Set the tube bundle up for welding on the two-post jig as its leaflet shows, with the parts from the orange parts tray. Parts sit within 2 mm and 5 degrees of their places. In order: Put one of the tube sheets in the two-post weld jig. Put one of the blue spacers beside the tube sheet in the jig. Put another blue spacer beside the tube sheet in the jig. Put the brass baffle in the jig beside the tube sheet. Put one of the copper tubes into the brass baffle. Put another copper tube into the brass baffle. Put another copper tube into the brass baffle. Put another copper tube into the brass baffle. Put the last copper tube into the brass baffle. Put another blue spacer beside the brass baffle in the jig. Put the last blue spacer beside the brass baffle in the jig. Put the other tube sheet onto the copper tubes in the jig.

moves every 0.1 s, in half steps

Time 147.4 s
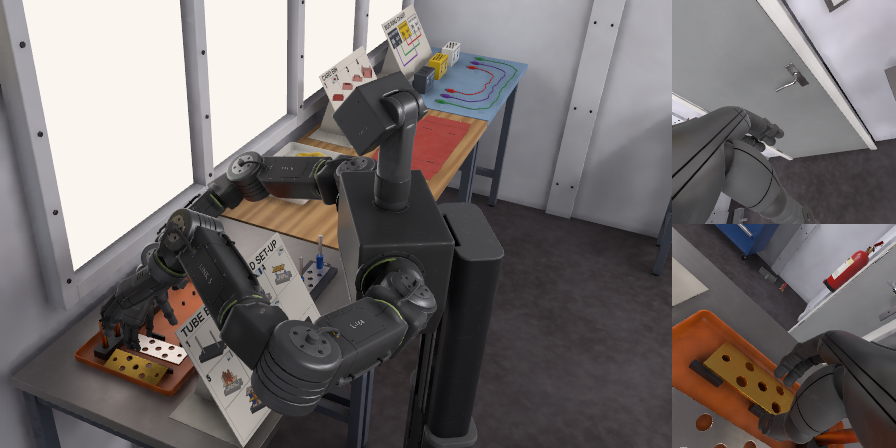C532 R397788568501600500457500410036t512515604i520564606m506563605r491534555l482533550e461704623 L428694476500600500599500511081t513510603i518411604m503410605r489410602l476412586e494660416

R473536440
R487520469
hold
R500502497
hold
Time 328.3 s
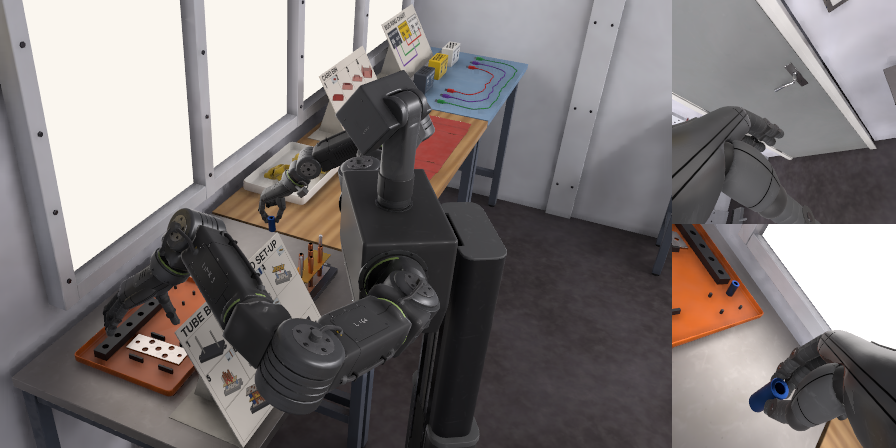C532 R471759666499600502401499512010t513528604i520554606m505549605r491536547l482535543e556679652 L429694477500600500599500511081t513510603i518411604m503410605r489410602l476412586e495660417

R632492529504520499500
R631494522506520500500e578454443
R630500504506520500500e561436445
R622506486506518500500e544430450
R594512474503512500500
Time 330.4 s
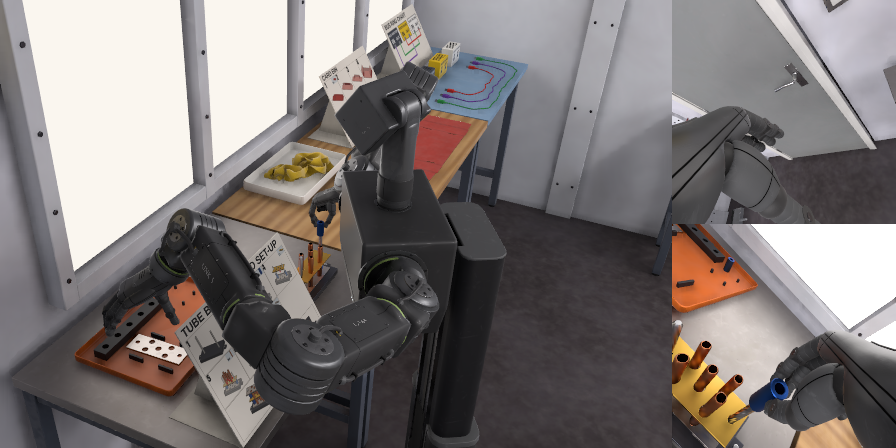C532 R503763667494600498404495527010t513528604i520553605m505549605r491536547l482535543e554653646 L429694477500600500599500511081t513510603i518411604m503410605r489410602l476412586e495660417

hold
hold
hold
R501498501
R503498503501500501500
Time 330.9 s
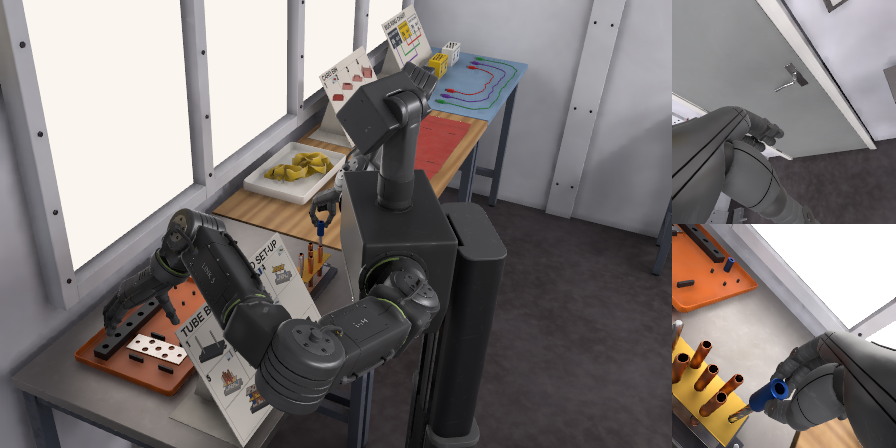C532 R503763667494600498404495527010t513528604i520553605m505548605r491536547l482535543e554653646 L429694477500600500599500511081t513510603i518411604m503410605r489410602l476412586e495660417

R503500503
R501502501
R501504499
R501506499
R501508499
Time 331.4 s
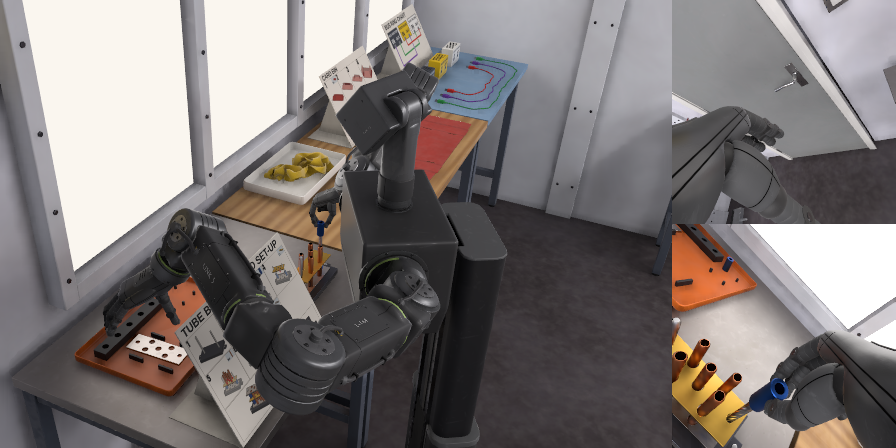C532 R503763667493600499404494527010t513528604i520553605m505548605r491536547l482535543e554654646 L429694477500600500599500511081t513510603i518411604m503410605r489410602l476412586e495660417

R503510500
R503512497e496508507
R503512497
R501514499
R501516499t501510497m500499500
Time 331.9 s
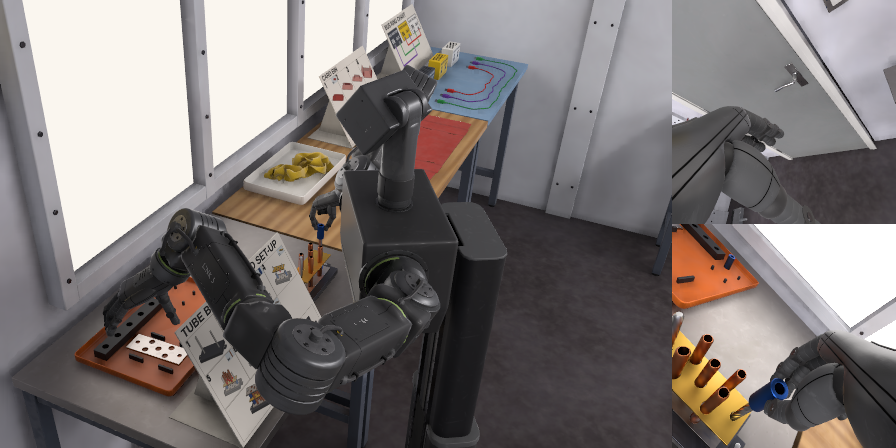C532 R503766667493600499404494527010t513528604i520553605m505548605r491536547l482535543e554656647 L429694477500600500599500511081t513510603i518411604m503410605r489410602l476412586e495660417

R501516499
R501516499
R501512499
hold
hold
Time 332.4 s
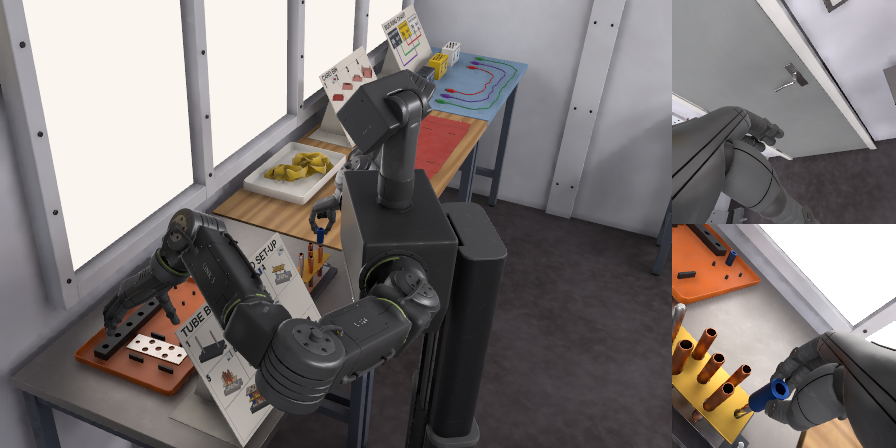C532 R503769667493600499404494527010t512528604i520553605m505549605r491536547l482535543e554659648 L429694477500600500599500511081t513510603i518411604m503410605r489410602l476412586e495660417

hold
hold
R503504500
R503510500
R501520499
R501526499
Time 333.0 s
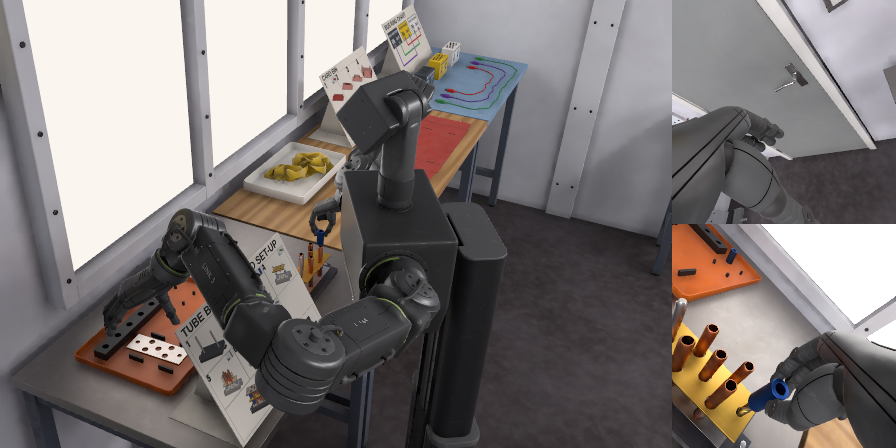C532 R503771667493600499404494527010t512528604i520553605m505549605r491536547l482535543e553661649 L429694477500600500599500511081t513510603i518411604m503410605r489410602l476412586e495660417

R501530499
R501532499
R503534497
R501532499
R503526497
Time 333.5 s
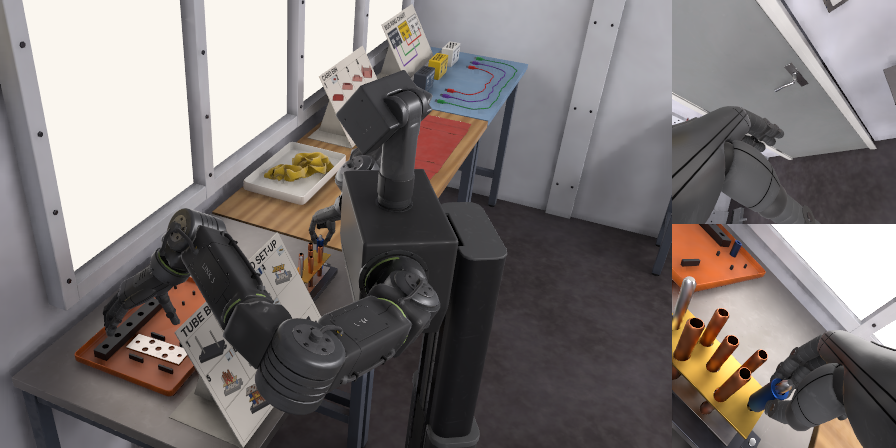C532 R503778667493600498404494527010t512528604i520553605m505549605r491536547l482535543e552667651 L429694477500600500599500511081t513510603i518411604m503410605r489410602l476412586e495660417

R503518500
hold
hold
R503500497
Rt503509497m500499499
hold
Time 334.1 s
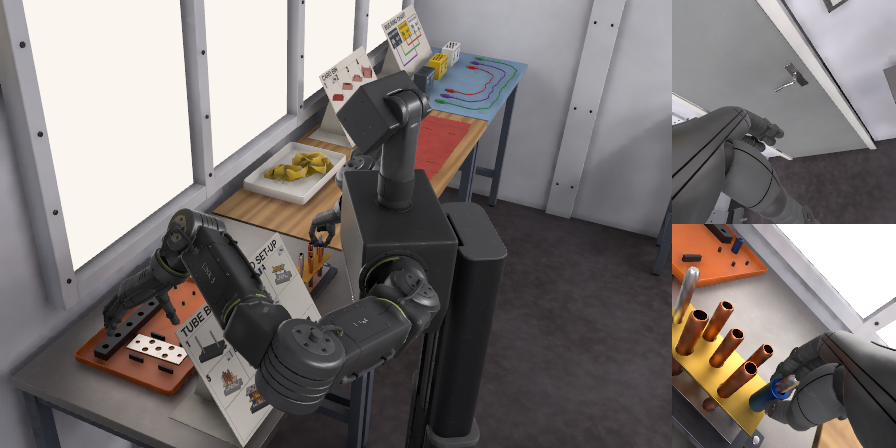C532 R503780667493600499404494527010t513528604i520553605m505549605r491536547l482535543e552669652 L429694477500600500599500511081t513510603i518411604m503410605r489410602l476412586e495660417

hold
Rt501505499i499496499
R501498499t499500500i500500501m500500501
Rt499499500i500501500m500501500
Rt500499500i500501500m500502500
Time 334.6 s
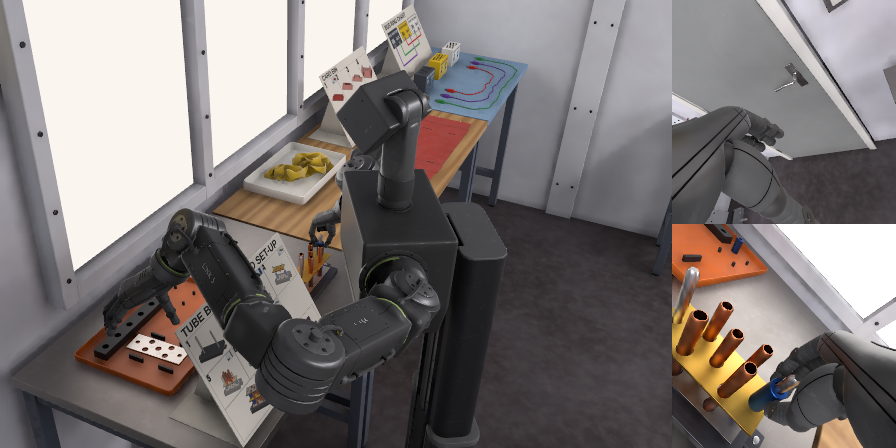C532 R503780667493600499404494527013t512526605i520555606m505549605r491536547l482535543e552668652 L429694477500600500599500511081t513510603i518411604m503410605r489410602l476412586e495660417

Rt500498500i500502499m500503500
Rt500497500i500503500m500504501
Rt500492500i500508500m500510501r500498502l500500501
Ri500506500m500509500r500499503l500499505
Ri500502500r500498506
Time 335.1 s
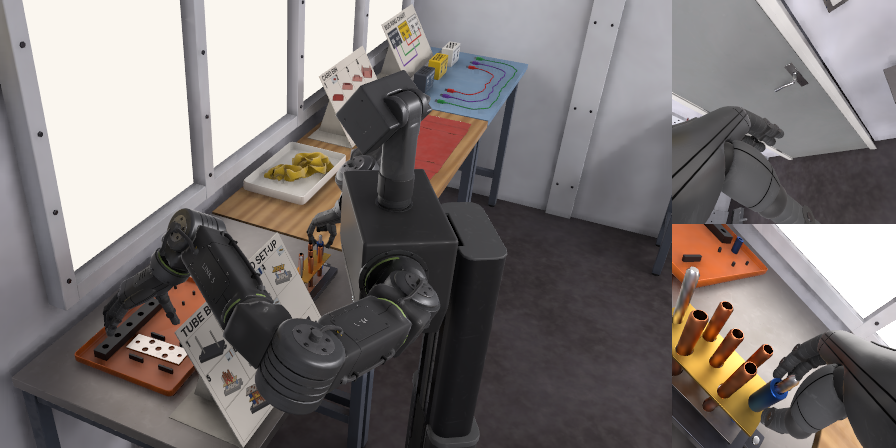C532 R503780667493600499404494527029t512519605i520562606m505559605r491535550l482534546e552668652 L429694477500600500599500511081t513510603i518411604m503410605r489410602l476412586e495660417

Rl500499502
Rr500500503l500500501
Rr500500502l500500501
hold
Rr500500502l500500501
Rl501500501
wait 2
R501480499l500500501
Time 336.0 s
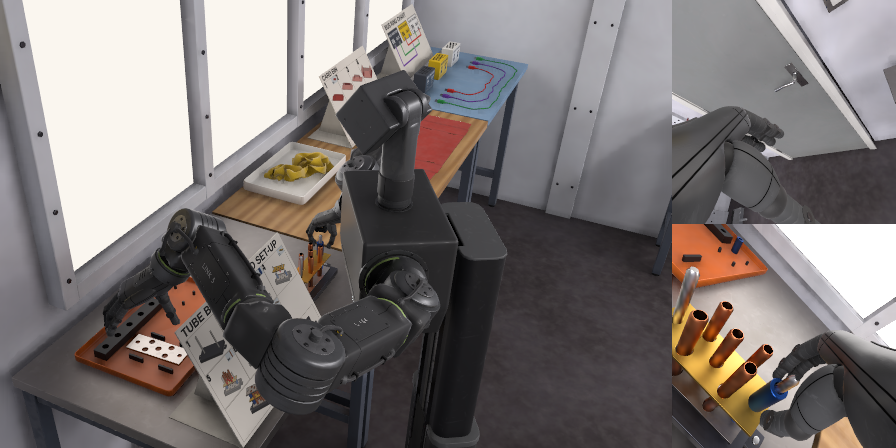C532 R503780667493600499404494527030t512518605i520560606m505561605r491534556l482533549e552668652 L429694477500600500599500511081t513510603i518411604m503410605r489410602l476412586e495660417

R501462499
R503436497l500499501
R499424499
R484436504504500507500
R460460510508500514500t500498500i500502500m500502500e522498488
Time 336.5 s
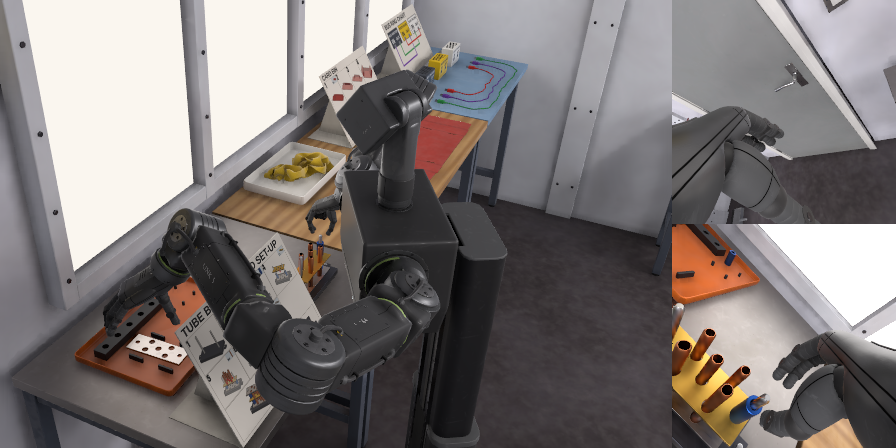C532 R502768667492600500404492527030t512518605i520560606m505561605r491534556l482533550e554659648 L429694477500600500599500511081t513510603i518411604m503410605r489410602l476412586e495660417

R430484517513500526500t500497500i500503500m500503500
R403494520516498534500
R386496520517498539500
R377494515515496533500
R367494508504492518500e455556531
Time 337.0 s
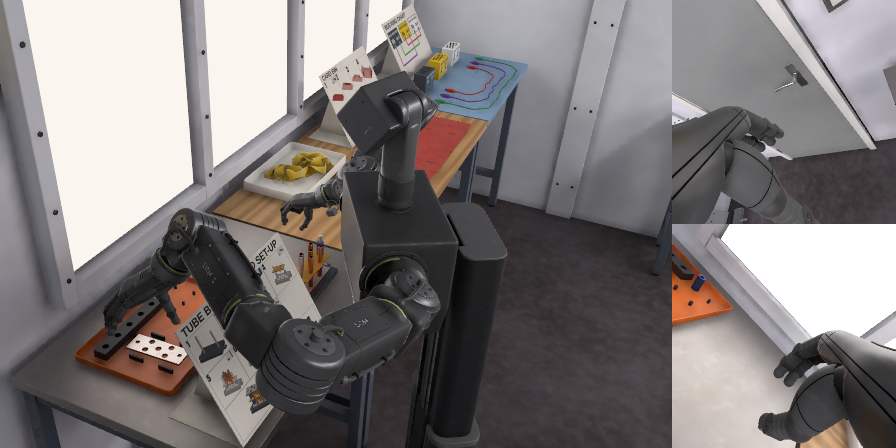C532 R481767671471595509408470524035t512515605i520563606m505564605r491534556l482533550e556670650 L429694477500600500599500511081t513510603i518411604m503410605r489410602l476412586e495660417

R359492499493488504500
R353494488486486494500
R352494478482484490500
R355496466482484487500e409546529
R358496458481484485500
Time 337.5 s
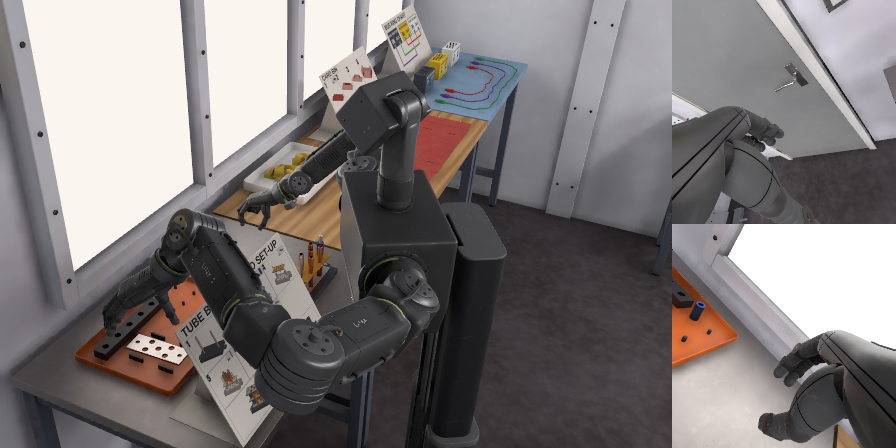C532 R451766668476597496404477517035t512515605i520563606m505564605r491534556l482533550e540679657 L429694477500600500599500511081t513510603i518411604m503410605r489410602l476412586e495660417

R364494447483482485500
R370496436486478485500
R379506422496474484500
R388518408506470486500
R397534400515468486500
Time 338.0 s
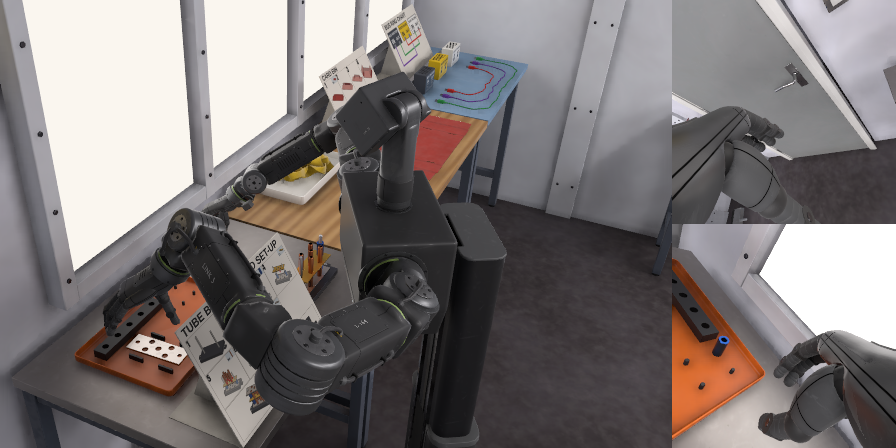C532 R426768653488599488401488501035t512515605i520563606m505564605r491534556l482533550e519686659 L429694477500600500599500511081t513510603i518411604m503410605r489410602l476412586e495660417

R404546396516468488500e372526478
R409558399519468488500
R409564404517468489500
R405574420516472491500e360542440
R403576435512478492500
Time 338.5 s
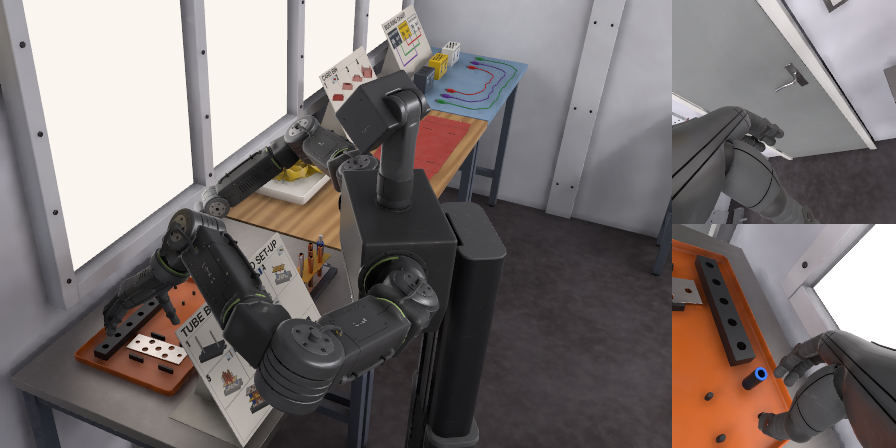C532 R408781635499600497402498479036t512515605i520563606m505564605r491534556l482533550e493693652 L429694477500600500599500511081t513510603i518411604m503410605r489410602l476412586e495660416

R416564458
R441546476
R469526491
hold
hold
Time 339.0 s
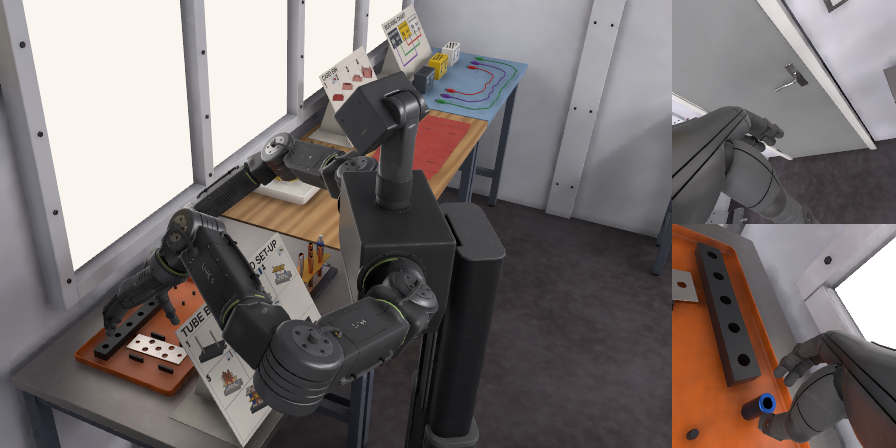C532 R398789631500600499403500475036t512515605i520563606m505564605r491534556l482533550e480701643 L429694477500600500599500511081t513510603i518411604m503410605r489410602l476412586e495660416

R501498501501500501500
hold
R501498499
hold
hold
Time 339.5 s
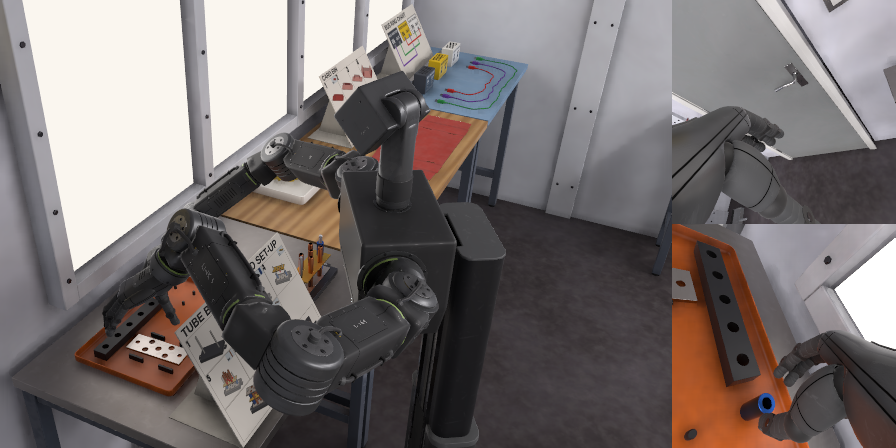C532 R397789631500600500403500475036t512515605i520563606m505564605r491534556l482533550e479701643 L429694477500600500599500511081t513510603i518411604m503410605r489410602l476412586e495660417

hold
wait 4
R503500500
R503506500t501501500i500499500m500499500
R504514499
R504522499
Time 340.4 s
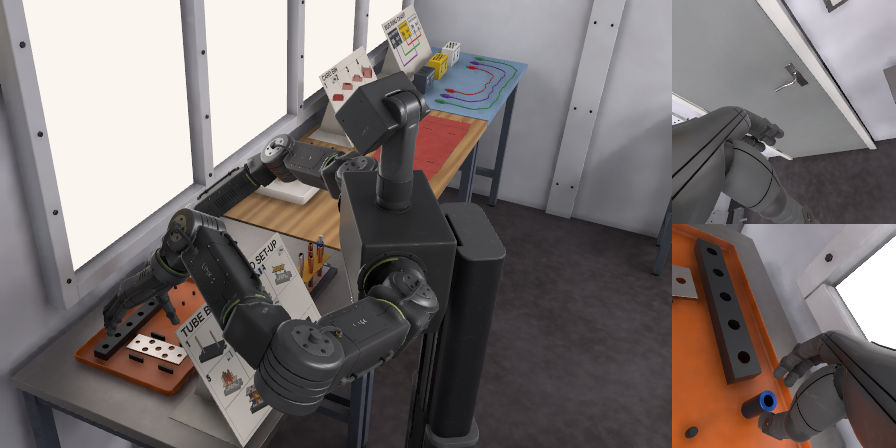C532 R398790631500600500403500475034t513516605i520563606m505563605r491534556l482533550e479701643 L429694477500600500599500511081t513510603i518411604m503410605r489410602l476412586e495660417

R504526499
R503526500t500501500i500499500
R503520500m500499500
R503512500
hold
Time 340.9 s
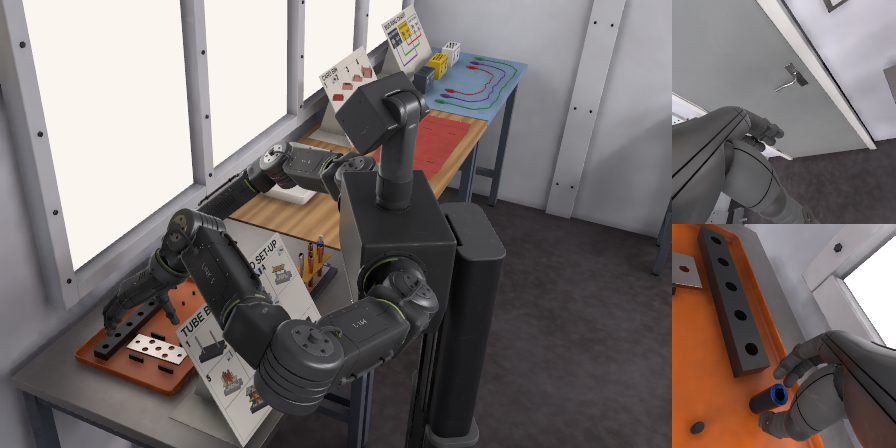C532 R398795632500600500403500475032t513517605i520562606m505562605r491534556l482533550e479705641 L429694477500600500599500511081t513510603i518411604m503410605r489410602l476412586e495660417

R503502497
hold
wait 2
Rt500503500i500496500m500497500
Rt500505500i500493500m500495500
Rm500495500
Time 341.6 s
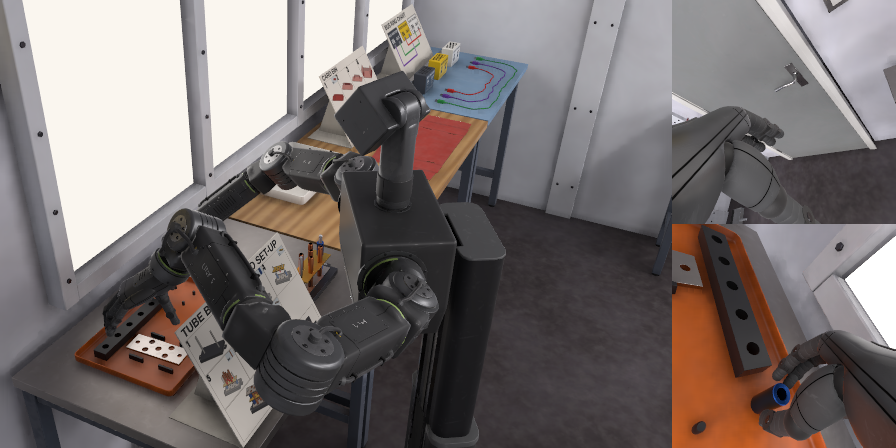C532 R398795631500600500403500475027t513519605i520558606m505559605r491534556l482533550e479706641 L429694477500600500599500511081t513510603i518411604m503410605r489410602l476412586e495660417

Rt500505500i500493500m500495500
Rt500504500i500493500m500495500
Rt500504500i500493500m500495500
Rt500504500i500493499m500495500
Ri499492499m500495500
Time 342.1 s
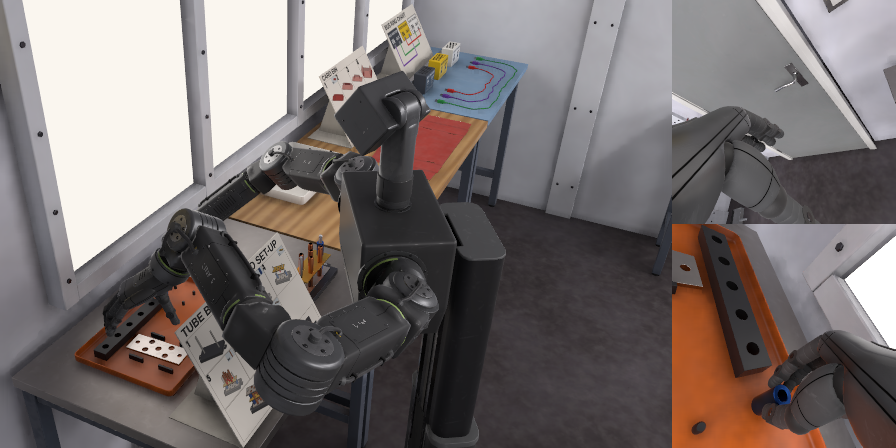C532 R398795631500600500403500475015t513524605i521550606m505553605r491534556l482533550e479706641 L429694477500600500599500511081t513510603i518411604m503410605r489410602l476412586e495660417

Rt500502499i499497499m500499499
Rt500507498i499497499m500498499r500500499l500500499
Rt501512497i499495498m500497498r500500497l501500498
Rt501513497i499494498
Ri498493498m499495498l501500498
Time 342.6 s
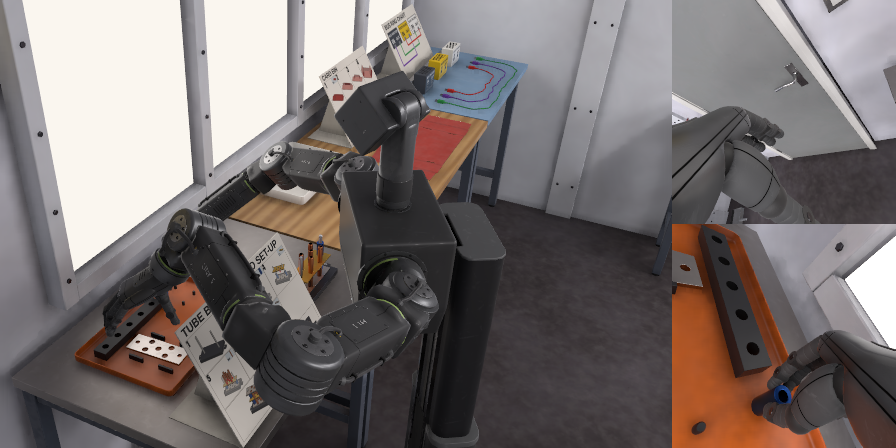C532 R398795631500600500403500475012t513525605i521548606m506552605r491534553l483533549e479706641 L429694477500600500599500511081t513510603i518411604m503410605r489410602l476412586e495660417

Rm499494498r500500498l501500498
Rr500500498
R503494500r500500498l500500498
R503488500
R503480500m500495498r500500498l500500498
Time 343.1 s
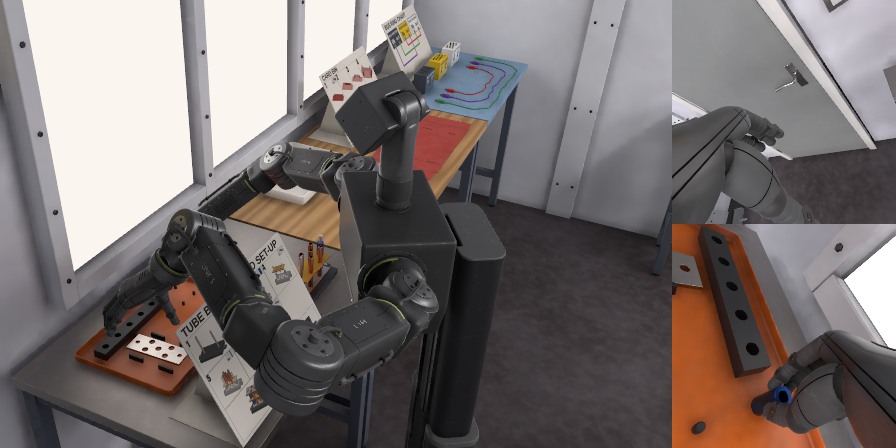C532 R398795631500600500403500475012t512525605i520548606m505551605r491534551l483533546e479705641 L429694477500600500599500511081t513510603i518411604m503410605r489410602l476412586e495660417

R504476499
R504474499
R503474497r500501498l500501499
R508472503
R521464513500502500500
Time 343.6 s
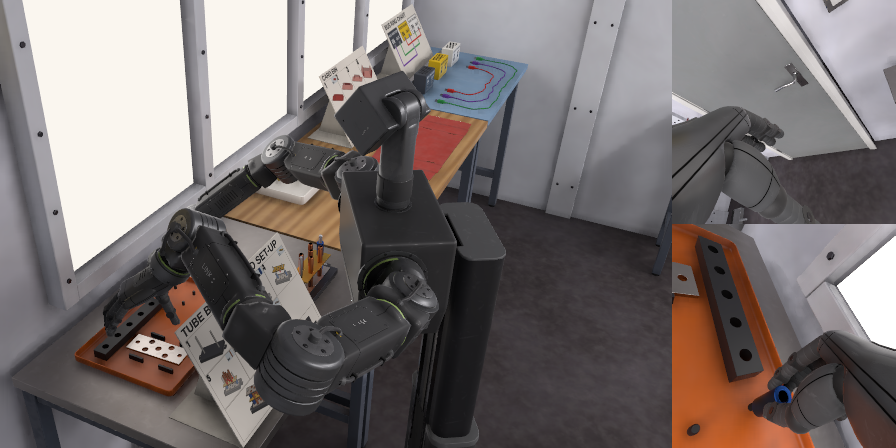C532 R398790632500600500403500475012t512525605i520548606m505551605r492534549l482533544e480702643 L429694477500600500599500511081t513510603i518411604m503410605r489410602l476412586e495660417

R544454529
R567436544500504500500
R588428555500506500500
R602426558500508500500
R607430558500512500500r500501499l500501499
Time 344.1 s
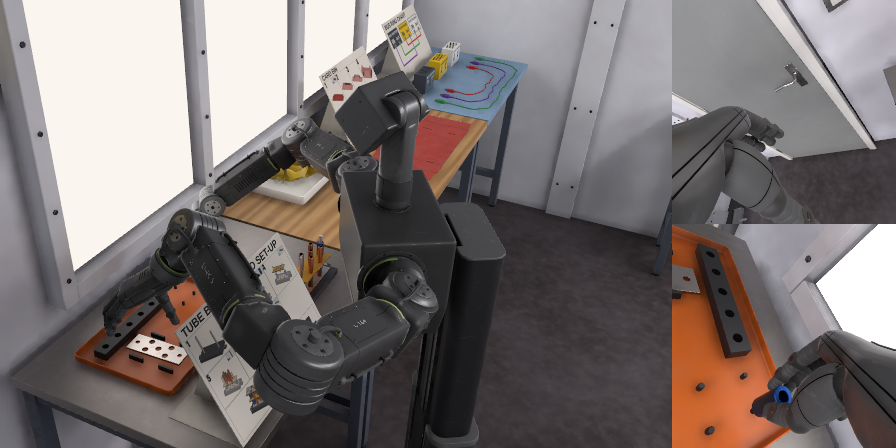C532 R410779640499600500402499478012t512525605i520548606m505551605r492535548l482534544e494693653 L429694477500600500599500511081t513510603i518411604m503410605r489410602l476412586e495660417

R613436558499514499500
R614440557499516499500
R619444556499518499500e632472521 Le499498501
R625448550499518499500
R629452543499520499500
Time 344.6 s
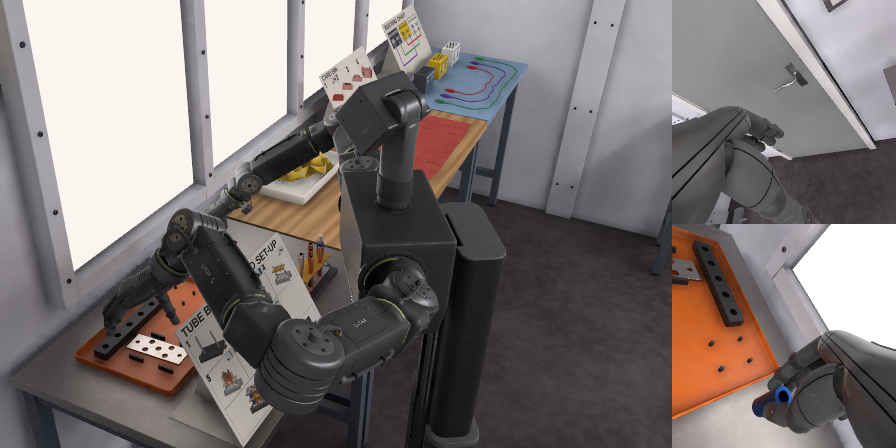C532 R433767652499600500401499489011t512525605i520548606m505551605r492535547l482535543e520686659 L429694477500600500599500511081t513510603i518411604m503410605r489410602l476412586e495660417

R634458528499520499500
R635462512500520500500e638476480
R636468490500522500500
R632478465500528500500e640494458
R630484448500530500500
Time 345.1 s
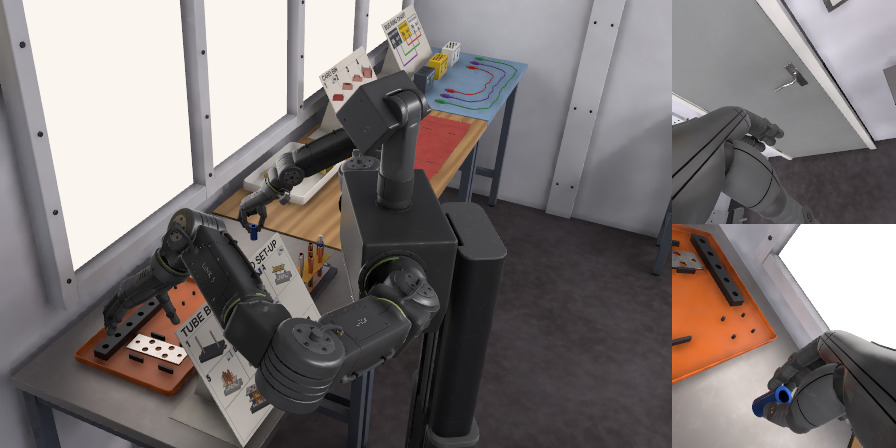C532 R459760654499600500400499504011t512525605i520547606m505551605r492535547l482535543e548681655 L429694477500600500599500511081t513510603i518411604m503410605r489410602l476412586e495660417

R626486438500532500500
R625490434500530500500
R623498433500528500500e620494420
R608506439500522500500e591480430
R581514451500514500500e555472453
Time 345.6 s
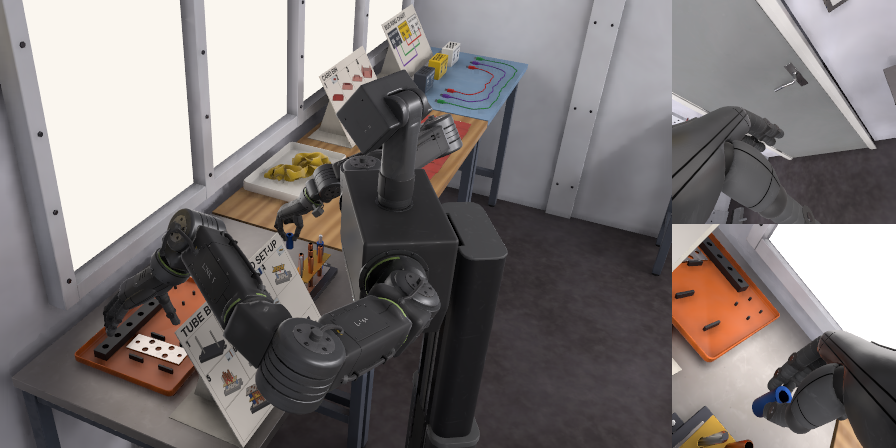C532 R483759642499600501403499524011t512525605i520547606m505551605r492535547l482535543e573683641 L429694477500600500599500511081t513510603i518411604m503410605r489410602l476412586e495660417

R548514469
R523512484
hold
hold
hold
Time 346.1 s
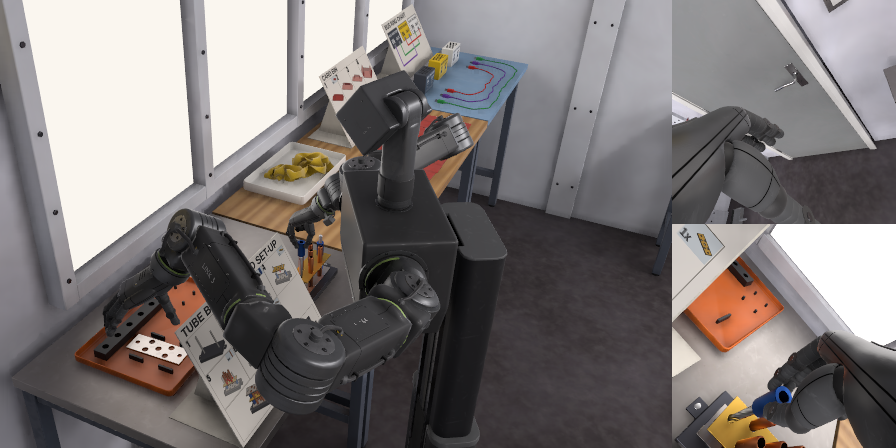C532 R489761638499600501404499527011t512525605i520547606m505551605r492535547l482535543e577681637 L429694477500600500599500511081t513510603i518411604m503410605r489410602l476412586e495660417

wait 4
R503500500
hold
hold
R501502499e496496504
R500504500
R500506500e490492510
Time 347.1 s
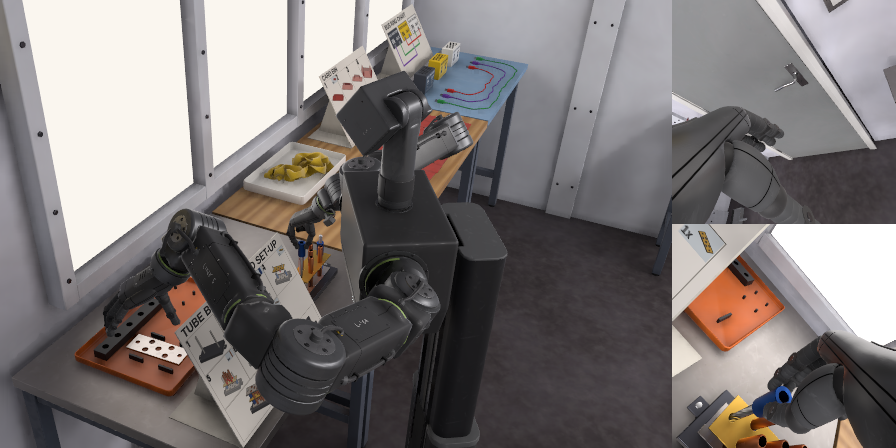C532 R489762638499600501404499527011t512525605i520547606m505551605r492535547l482535543e576680638 L429694477500600501599500511081t513510603i518411604m503410605r489410602l476412586e495660417

R501506501
R503508500e490492510
R503508500
R503508500e491494508
R501510499e491498508
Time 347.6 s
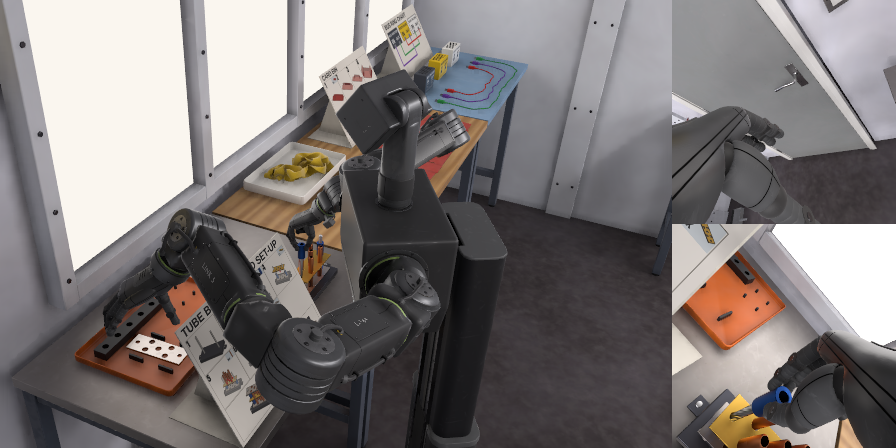C532 R489763639499600501404499527011t512525605i520547606m505551605r492535547l482535543e575679639 L429694477500600501599500511081t513510603i518411604m503410605r489410602l476412586e495660417

R501512499
R501514499e490500510
R503514500
R503516500e490502510
R503516500
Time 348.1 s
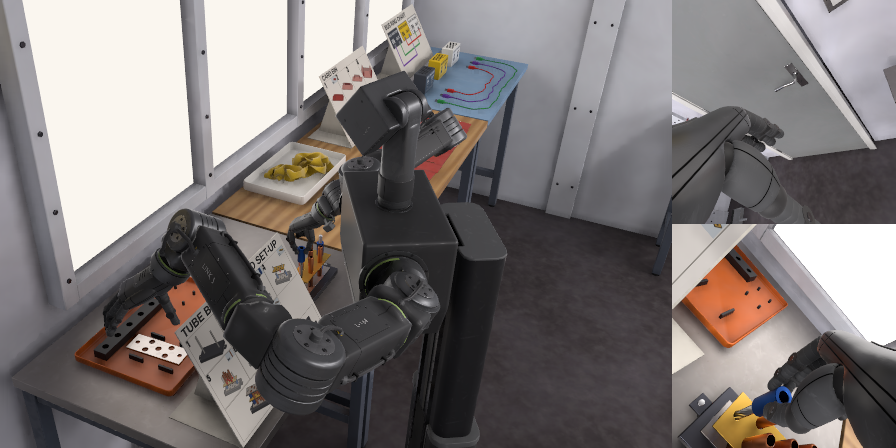C532 R489766639499600501404499527011t512525605i520547606m505551605r492535547l482535543e573680641 L429694477500600500599500511081t513510603i518411604m503410605r489410602l476412586e495660417

R503514500e491502508
R503510500
hold
hold
hold
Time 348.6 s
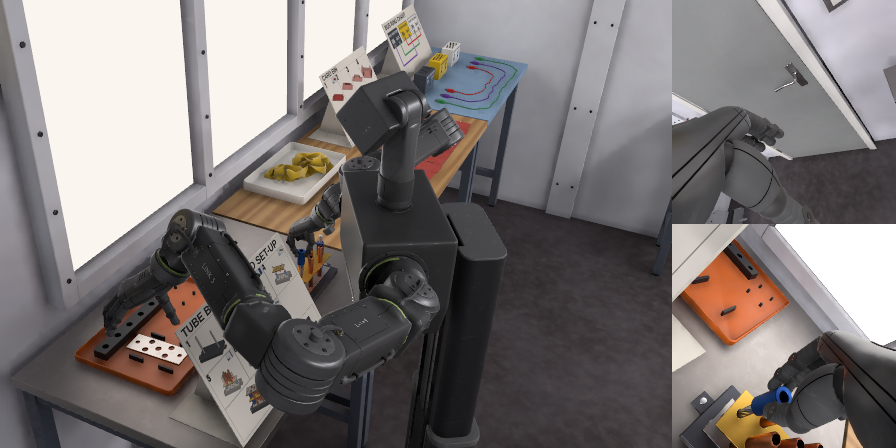C532 R489768639499600501404499527011t512525605i520547606m505551605r492535547l482535543e572680642 L429694477500600501599500511081t513510603i518411604m503410605r489410602l476412586e495660417

R501504499e496500504
R501510499
R500520497e490510510
R500526497
R502530496
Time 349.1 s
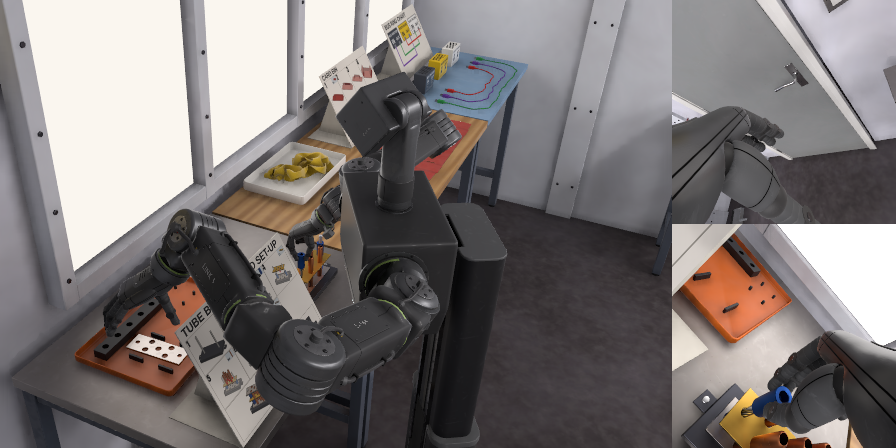C532 R489772638499600501404499527011t512525605i520547606m505551605r492535547l482535543e570682643 L429694477500600500599500511081t513510603i518411604m503410605r489410602l476412586e495660417

R501532499
R501532499
R503532500
R501526499
R501518499
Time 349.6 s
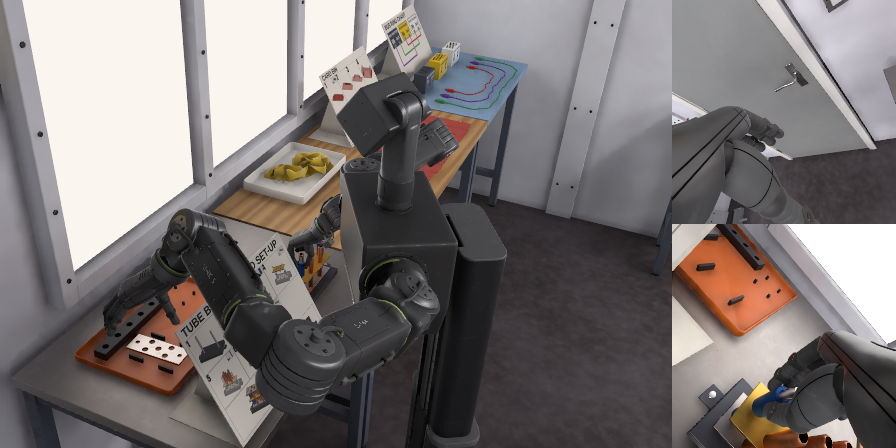C532 R489778638499600501404499527011t512525605i520547606m505551605r492535547l482535543e570688643 L429694477500600500599500511081t513510603i518411604m503410605r489410602l476412586e495660417

hold
hold
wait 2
Rt500506499i500497499m500497499
Rt499500500i500499500m500499500
Rt500499500i500501500m500501500
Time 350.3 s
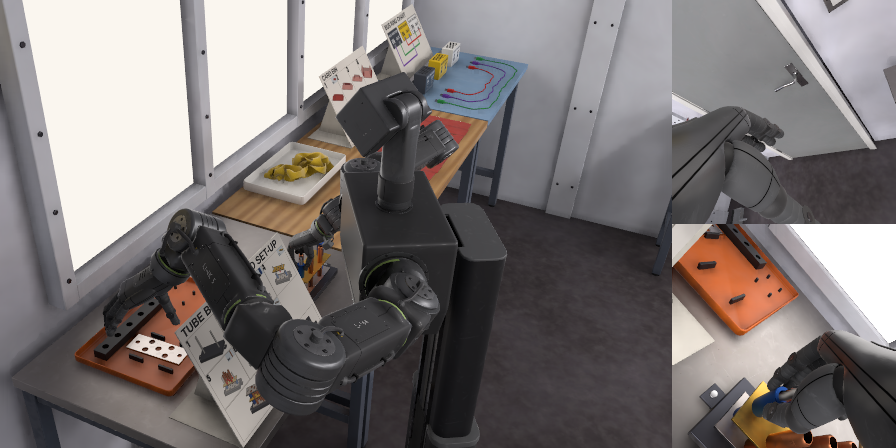C532 R489779638499600501404499527012t512525605i520547606m505551605r492535547l482535543e570689643 L429694477500600500599500511081t513510603i518411604m503410605r489410602l476412586e495660417

Rt500499500i499502500m500502500
Rt501498500i500503500m500503500
Rt500498500i500503500m500503500
Rt500493499i500512499m500508499r500500501l500500502
R503500500t500495499m500506499r500499505l500499503
